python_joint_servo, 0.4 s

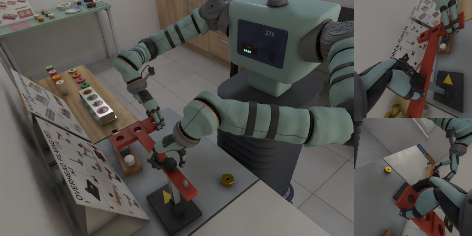R joints 57 44 -37 96 115 -92 -4, 485 -101 230, 0 0 -100, 13 99 0, 51, tips 13 8 104, 20 71 105, 6 71 105. L joints 77 48 -61 87 98 -70 29, 573 92 257, -1 1 -100, -71 71 1, 45, tips 13 -10 105, 20 -68 105, 5 -69 105. Torso joints 305. Base. Camera 795 450 761, -45 -62 -64, -76 65 -9
right.servo_j([0.993, 0.772, -0.654, 1.671, 2.011, -1.601, -0.078])
right.gripper.move(0.051)
right.move_thumb(0.013, 0.008, 0.104)
right.move_index(0.020, 0.071, 0.105)
right.move_middle(0.006, 0.071, 0.105)
left.servo_j([1.339, 0.836, -1.059, 1.516, 1.706, -1.220, 0.500])
left.gripper.move(0.045)
left.move_thumb(0.013, -0.010, 0.105)
left.move_index(0.020, -0.068, 0.105)
left.move_middle(0.005, -0.069, 0.105)
torso.move(0.305)
base.move(0.000, 0.000, 0.000)

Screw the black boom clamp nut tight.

right.servo_j([0.994, 0.772, -0.655, 1.671, 2.012, -1.603, -0.076])
right.gripper.move(0.036)
right.move_thumb(0.014, 0.028, 0.101)
right.move_index(0.019, 0.061, 0.104)
right.move_middle(0.005, 0.060, 0.103)
left.servo_j([1.492, 0.783, -1.263, 1.634, 1.442, -1.578, 1.739])
left.gripper.move(0.044)
left.move_thumb(0.013, -0.011, 0.104)
left.move_middle(0.005, -0.067, 0.105)
